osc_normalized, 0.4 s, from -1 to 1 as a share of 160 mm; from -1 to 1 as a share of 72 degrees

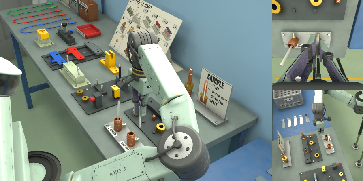R 581 249 1005, 1 0 -100, 21 -98 0, 5. Base. Camera 283 -483 1633, 29 77 -57, 94 -35 1

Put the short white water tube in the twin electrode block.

[-0.173, -0.049, 0.022, 0.000, 0.000, 0.000, 1.00, 0.000, 0.000, 0.000]
